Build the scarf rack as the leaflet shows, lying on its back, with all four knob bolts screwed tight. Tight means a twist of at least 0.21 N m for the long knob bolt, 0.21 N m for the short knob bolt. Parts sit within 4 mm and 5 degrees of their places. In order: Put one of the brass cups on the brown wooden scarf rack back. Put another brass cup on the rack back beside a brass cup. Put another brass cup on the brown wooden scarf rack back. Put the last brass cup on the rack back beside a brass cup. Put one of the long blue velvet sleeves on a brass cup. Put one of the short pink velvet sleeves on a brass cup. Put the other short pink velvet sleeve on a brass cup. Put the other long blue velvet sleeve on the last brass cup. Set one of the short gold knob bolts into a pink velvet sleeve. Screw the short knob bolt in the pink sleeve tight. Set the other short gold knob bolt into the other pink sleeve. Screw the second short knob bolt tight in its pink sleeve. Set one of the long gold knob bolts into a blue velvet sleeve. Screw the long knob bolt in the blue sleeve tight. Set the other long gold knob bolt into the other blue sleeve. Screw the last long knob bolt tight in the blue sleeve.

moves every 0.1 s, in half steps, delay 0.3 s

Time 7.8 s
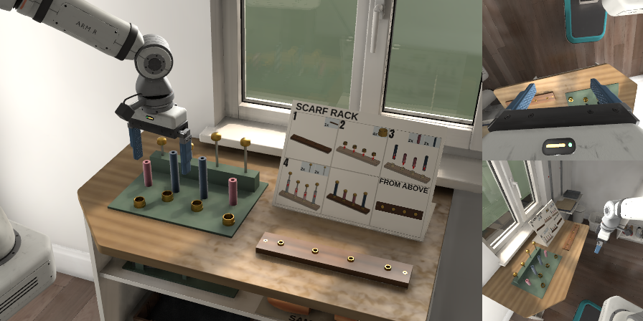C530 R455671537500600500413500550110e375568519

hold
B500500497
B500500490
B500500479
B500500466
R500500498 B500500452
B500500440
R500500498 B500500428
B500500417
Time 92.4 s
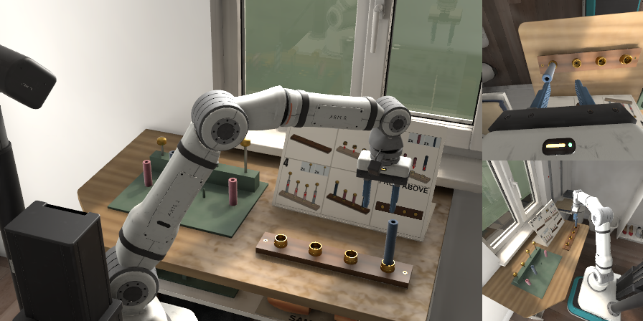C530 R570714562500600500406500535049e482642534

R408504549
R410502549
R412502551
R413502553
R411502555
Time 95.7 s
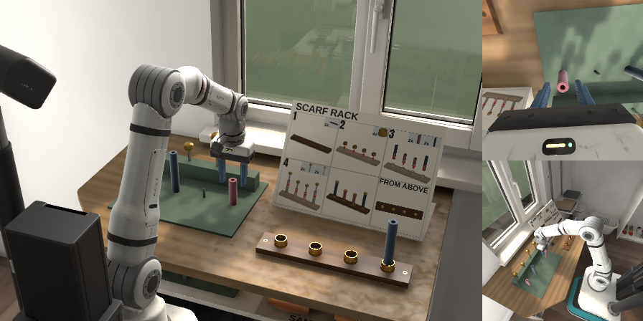C530 R490742630500600500406500535049e454638557

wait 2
R500500500500500500460
R500500500500500500460
R500500500500500500460
R500500500500500500460
R500500500500500500463
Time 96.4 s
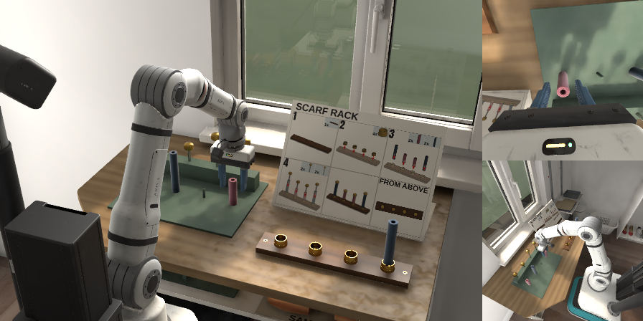C530 R490745630500600500406500535049e454639558

hold
hold
hold
hold
hold
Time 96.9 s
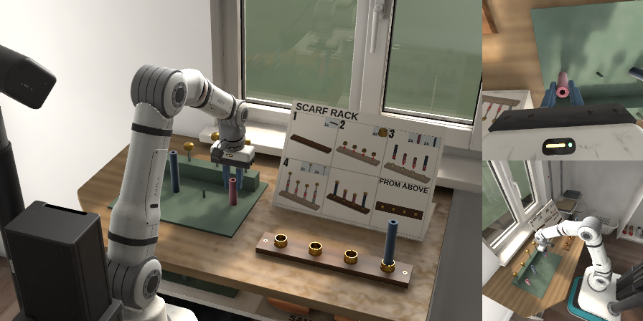C530 R490745630500600500406500535023e454639558

R500478500
R502456500
R502434496
R509428491
R526446472
R548474454
R561494441
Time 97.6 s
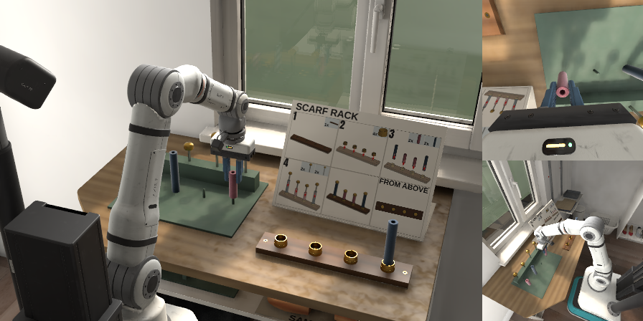C530 R490735629500600500406500535023e452636553

R567500437
R567500435
R567500435
R567498435
R567498435
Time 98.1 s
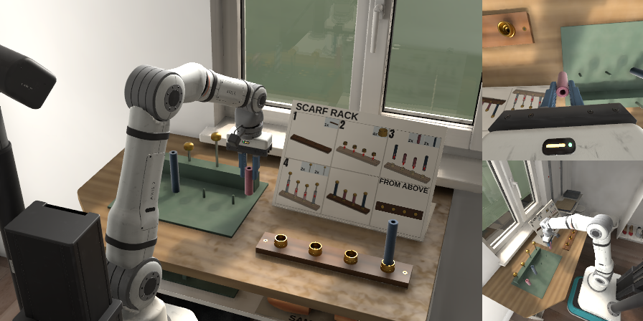C530 R504730615499600500406499535023e455635545

R565498435
R565498435
R567498437
R567498437
R567496437
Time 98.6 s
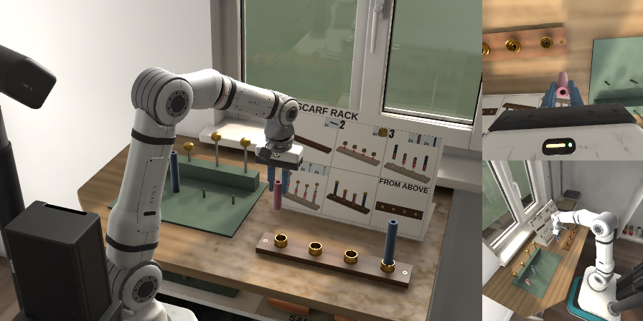C530 R522729598499600500406499535023e459635540

R567496435
R567498435
R565500435
R565500437
R563500439
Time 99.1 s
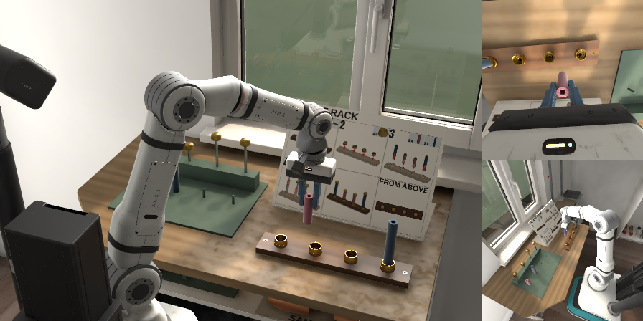C530 R539729582499600500406499535023e465636538

R558512449
R549524462
R536528479
R521522490
R508512497
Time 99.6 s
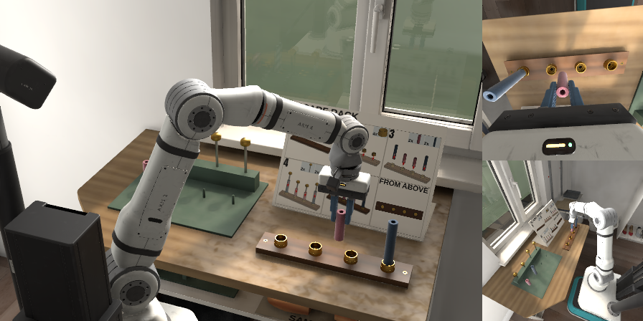C530 R557730565499600500406499535023e477640535

R502504498
hold
R500500500
hold
hold
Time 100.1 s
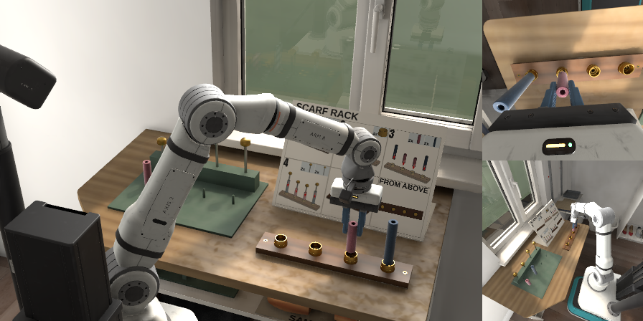C530 R562734563500600500406500535023e480641535

hold
R500502500
R502504500
R504506500
R504506500
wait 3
R500500500
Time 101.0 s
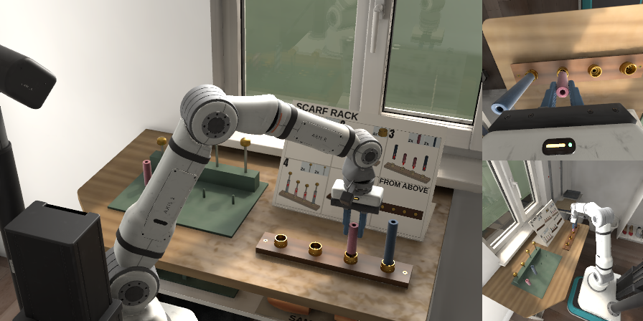C530 R562736563499600500406500535023e481642535

R500504500
R500506500
R500508500
R500506498
R500506498
R500506500
R500508500
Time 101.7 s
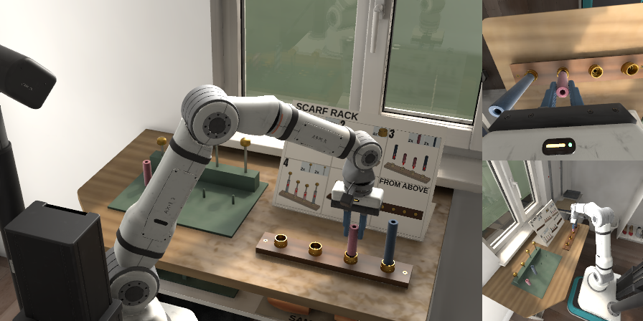C530 R562737563500600500406500535023e481642535

R500508500
R500506500
R500506500
R500506500
R500506500
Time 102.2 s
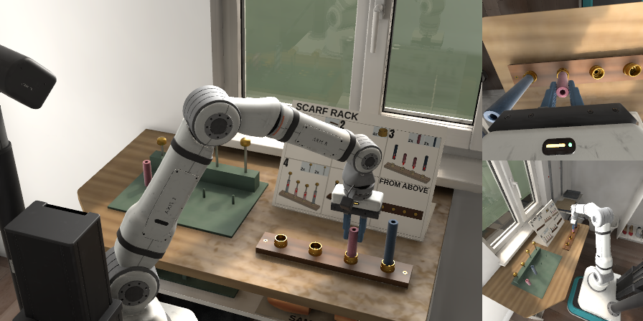C530 R562739563500600500406500535023e482642536

R500506500
R500506500
R500500500
hold
hold
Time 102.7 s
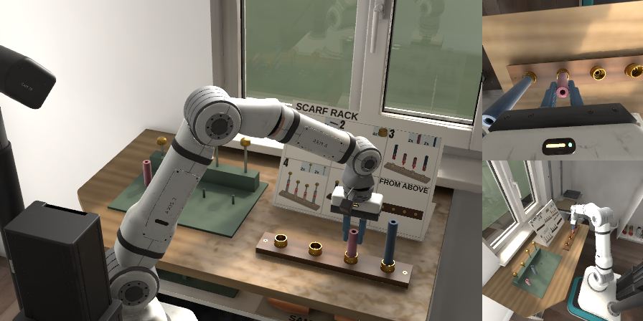C530 R562740563500600500406500535023e483643536

hold
hold
hold
R500500500500500500523
hold
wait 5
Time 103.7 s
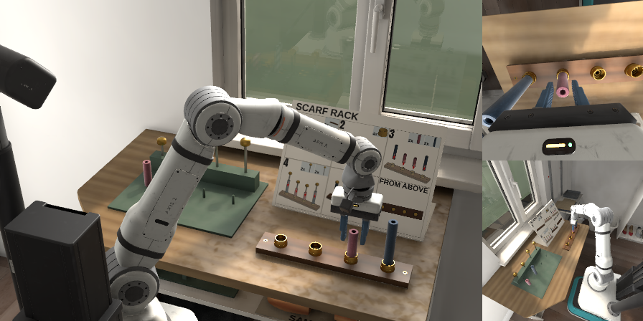C530 R562740563500600500406500535045e482643536

hold
R500476500
R500452500
R492434503
R479430512
R454452528
R428480540
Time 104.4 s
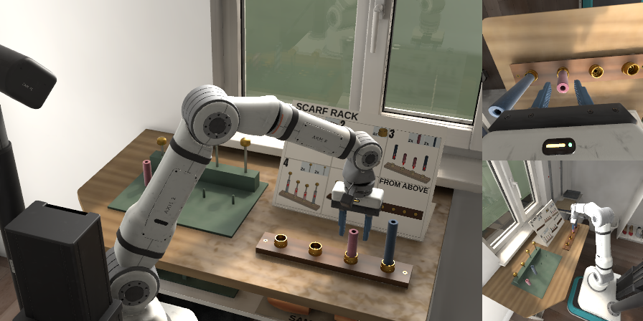C530 R562734563500600500406500535046e479641535

R412496547
R408500551
R407502553
R408502551
R406500549
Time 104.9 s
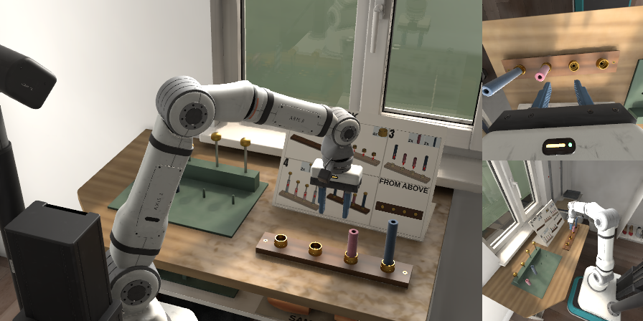C530 R548725571500600500406500535046e468636535

R406500547
R408500549
R410502551
R409504553
R407506553
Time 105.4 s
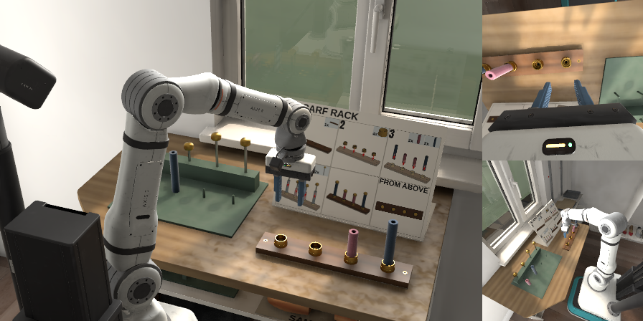C530 R523726584500600500406500535046e453632533

R407506553
R407504553
R409502555
R411500555
R411500555
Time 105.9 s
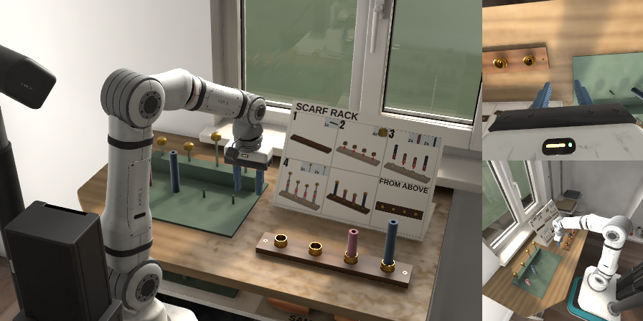C530 R495727600500600499406501535046e444631532

R409502553
R407502553
R405502553
R405502553
R406502551
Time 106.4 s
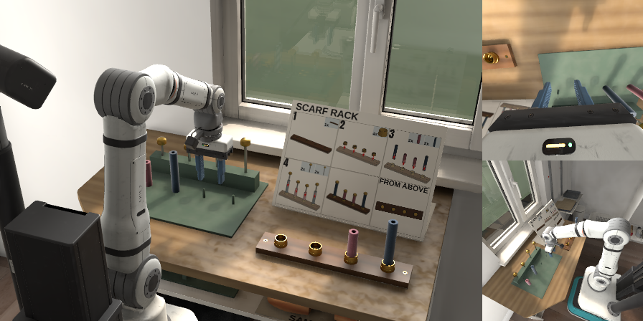C530 R473727612500600499406501535046e441631534

R407502553
R409504553
R409506553
R413506553
R429508562
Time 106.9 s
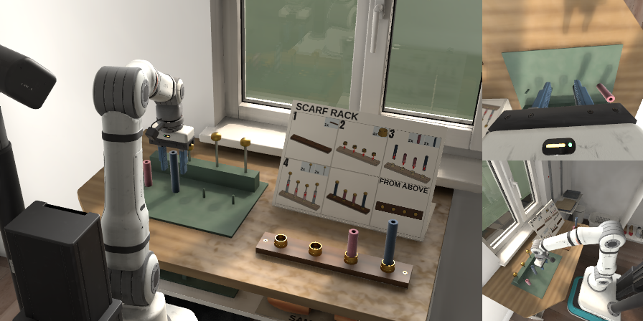C530 R445728627500600500406501535046e437632544

R448514574
R471522582
R490526579
R501522560
R503514538
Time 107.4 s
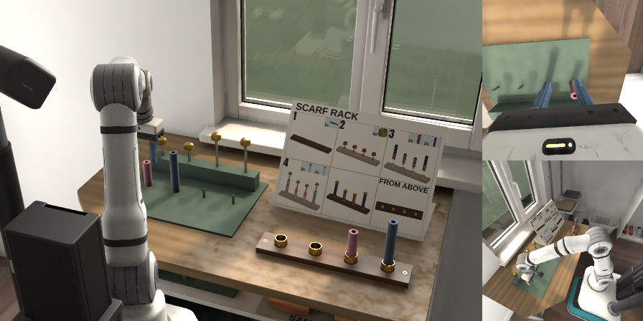C530 R427731644500600499406500535046e433638560

R503504516
hold
R500500500
hold
hold
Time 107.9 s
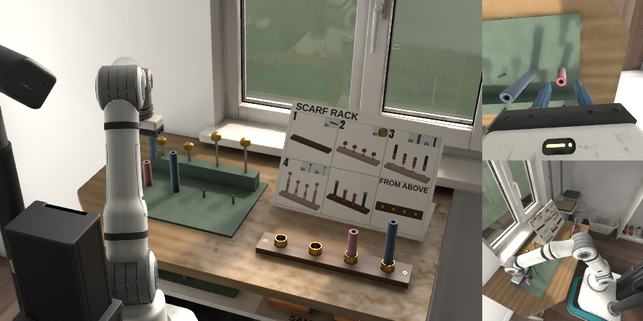C530 R426735656500600499406500535046e432642569

hold
R500498500
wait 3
R500512500
R500524498
R502540496
R504546496
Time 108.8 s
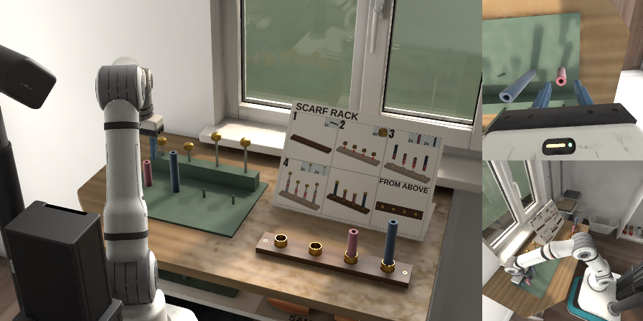C530 R426735656500600500406500535046e432642569

R504536498
R502520498
R500508498
hold
R500500500
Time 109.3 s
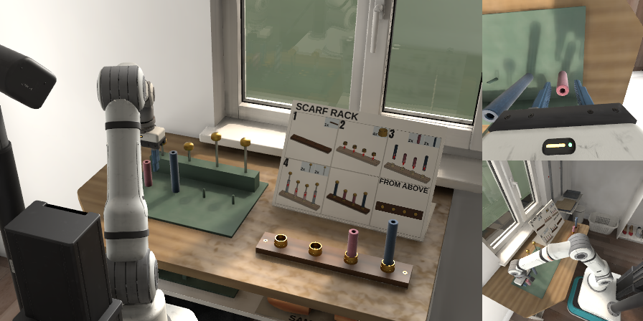C530 R427745655500600500406500535046e432644572

hold
R500500500500500500460
R500500500500500500460
R500500500500500500460
hold
R500500500500500500464
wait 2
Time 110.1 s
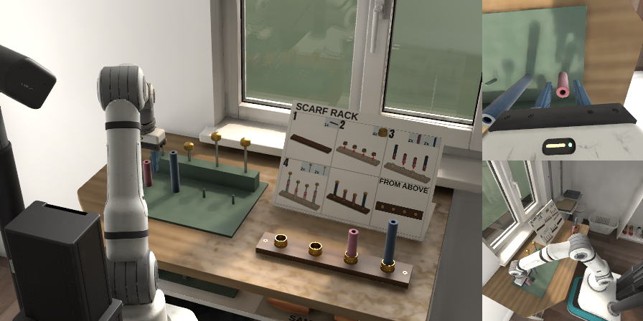C530 R427745655500600500406500535036e432644572

hold
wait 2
R500478500
R500454498
R500432494
R501426484
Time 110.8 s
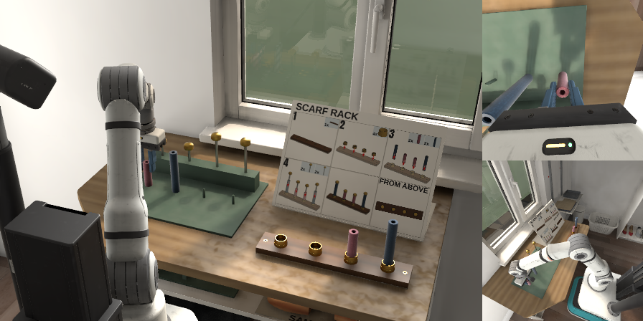C530 R427745655500600500406500535023e432644572

R506446456
R512474429
R525490418
R539496421
R558498432
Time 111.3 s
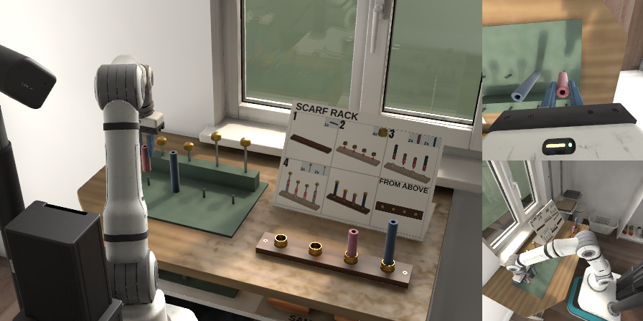C530 R428730651500600500406500535023e433639563

R573498442
R580500448
R582502451
R582502451
R584500449
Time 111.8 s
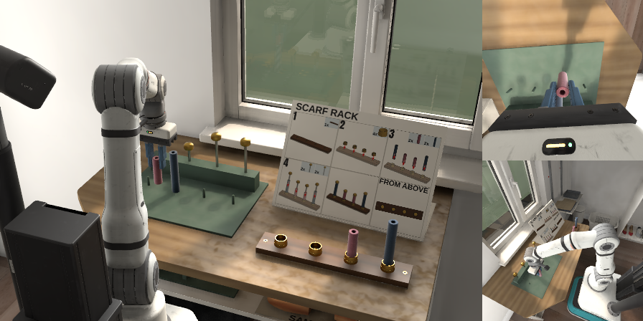C530 R440729631499600500406499535023e437633546

R586502449
R586504451
R584504453
R584500451
R584498451
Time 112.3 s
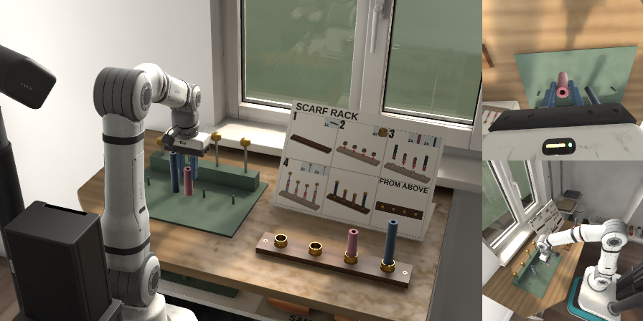C530 R463730617499600500406499535023e440631536

R586498451
R586500451
R588500449
R590498449
R590496451
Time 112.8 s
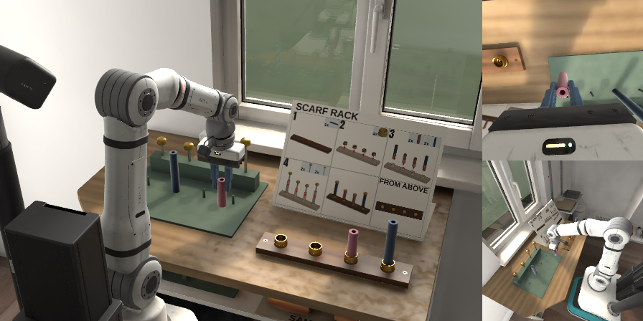C530 R488730603499600500406499535023e443631532

R586498453
R580500450
R580500450
R582500451
R584502449
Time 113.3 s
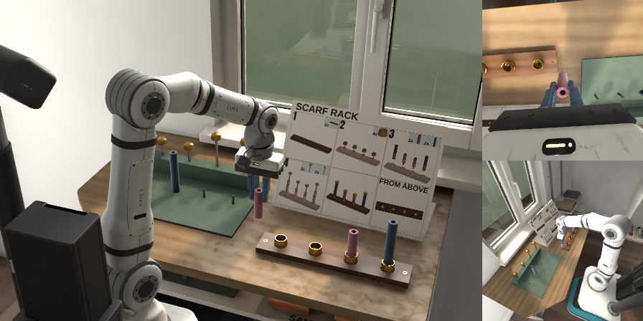C530 R511730589499600500406499535023e450631532

R582504449
R572514456
R561522469
R544524481
R527520490
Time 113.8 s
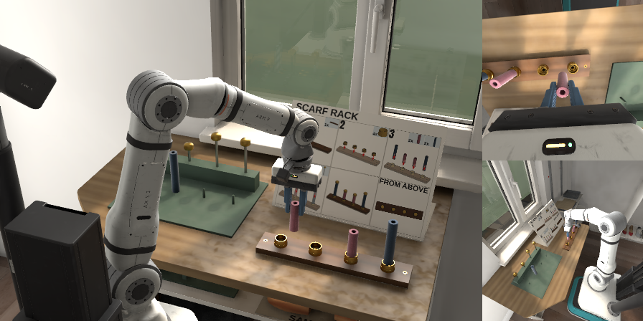C530 R532730575499600500406499535023e460634533

R510510495
hold
R500500500
hold
hold
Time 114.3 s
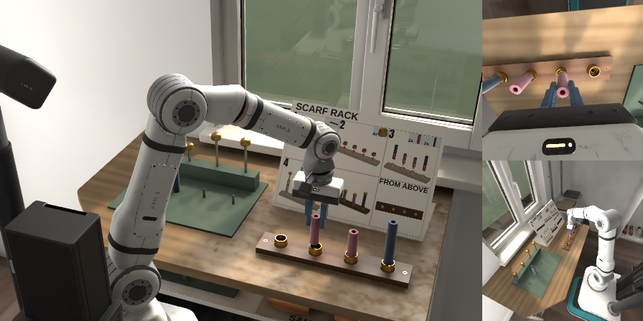C530 R540735571500600500406500535023e466635535

hold
hold
R504500498
R506502496
hold
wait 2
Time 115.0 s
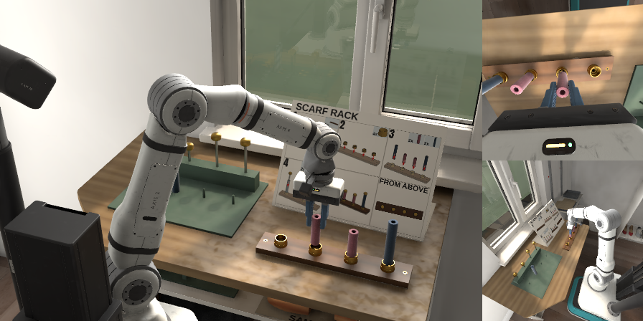C530 R541735571500600500406500535023e466635535

hold
R502504500
R502506498
R502508498
R500506500
R500506500
R500506500
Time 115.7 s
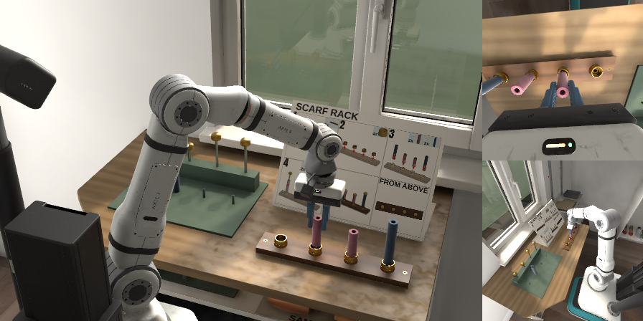C530 R542736571500600500406500535023e467636535

R500506500
R500508500
R500500500
hold
hold
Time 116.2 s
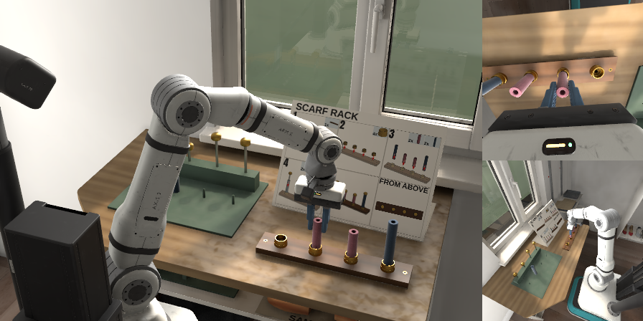C530 R542738571499600500406500535023e468636535

hold
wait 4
R500502500
R500504500
R500506500
R500506498
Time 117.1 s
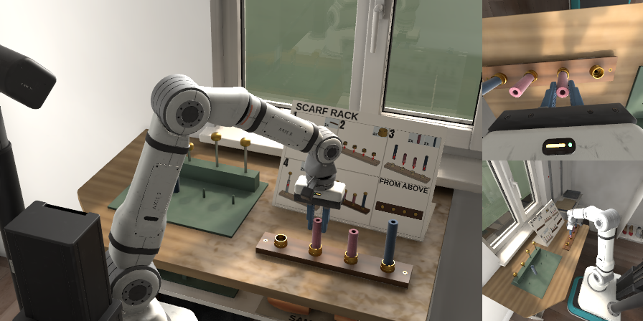C530 R542738571500600500406500535023e467636535

R500504498
R500506498
R500506498
R500506500
R502504500
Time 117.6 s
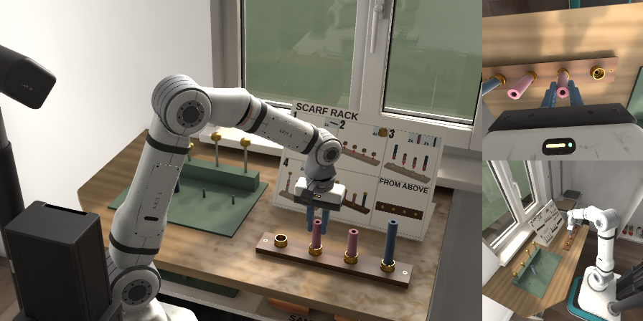C530 R541739571499600500406499535023e468636535

R502504500
R500504500
R500506500
R500500500
hold
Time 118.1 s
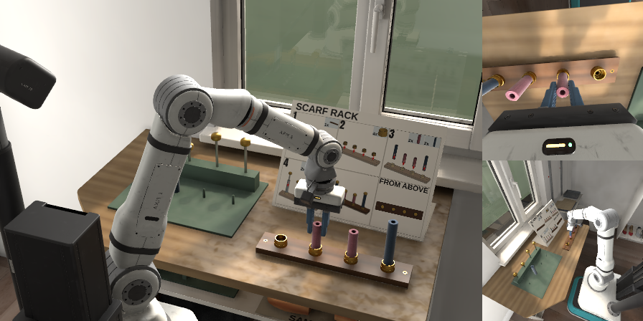C530 R541740571499600500406499535023e469636536

hold
hold
hold
hold
R500500500500500500523
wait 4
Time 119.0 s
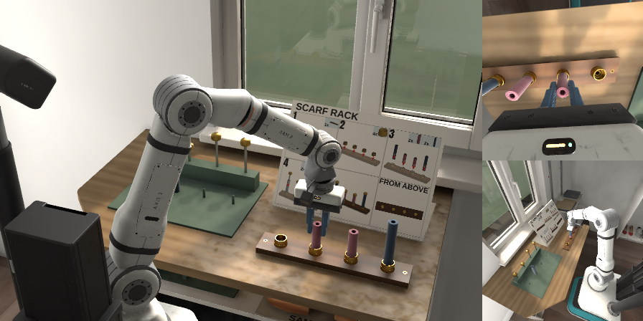C530 R541740571500600500406500535028e468636536

hold
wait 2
R502478500
R500454500
R494436504
R483430513
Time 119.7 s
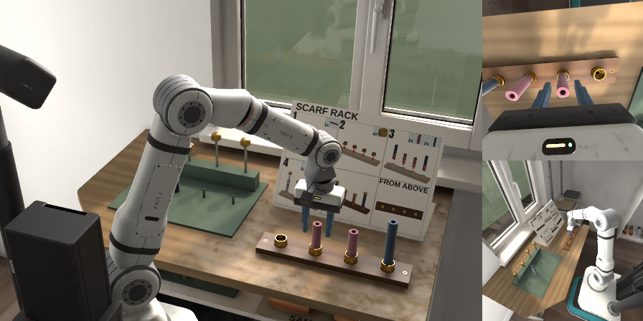C530 R541740571500600500406500535046e468636536

R461448531
R440472547
R427486554
R421490558
R421492560
